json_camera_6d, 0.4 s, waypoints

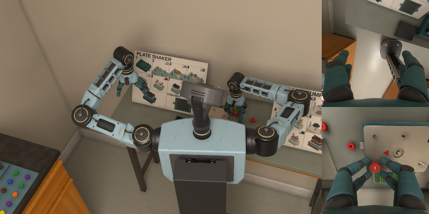R 379 26 1973, 13 65 75, -92 -20 33, 21, tips 18 -19 131, 19 18 131, -19 18 131, -19 -17 130. L -131 -73 1819, 12 66 74, 98 1 -17, 112, tips 19 66 131, 19 -66 131, -19 -66 131, -19 66 131. Base. Camera 1638, -12 -65 -75
{"right": {"position": [0.379, 0.026, 1.973], "rotation": [-0.361, 0.731, -0.579, -0.924, -0.197, 0.328], "gripper": 0.021, "thumb": [0.018, -0.019, 0.131], "index": [0.019, 0.018, 0.131], "middle": [-0.019, 0.018, 0.131], "ring": [-0.019, -0.017, 0.130]}, "left": {"position": [-0.131, -0.073, 1.819], "rotation": [0.121, -0.755, 0.644, 0.985, 0.010, -0.173], "gripper": 0.112, "thumb": [0.019, 0.066, 0.131], "index": [0.019, -0.066, 0.131], "middle": [-0.019, -0.066, 0.131], "ring": [-0.019, 0.066, 0.131]}, "base": [0.000, 0.000, 0.000]}

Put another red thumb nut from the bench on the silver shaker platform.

{"right": {"position": [0.378, 0.021, 1.967], "rotation": [-0.360, 0.731, -0.580, -0.925, -0.196, 0.327], "gripper": 0.033, "thumb": [0.019, -0.027, 0.131], "index": [0.019, 0.027, 0.131], "middle": [-0.019, 0.027, 0.131], "ring": [-0.019, -0.027, 0.131]}, "left": {"position": [-0.132, -0.073, 1.819], "rotation": [0.121, -0.755, 0.645, 0.985, 0.010, -0.173], "gripper": 0.112, "thumb": [0.019, 0.066, 0.131], "index": [0.019, -0.066, 0.131], "middle": [-0.019, -0.066, 0.131], "ring": [-0.019, 0.066, 0.131]}, "base": [0.000, 0.000, 0.000]}
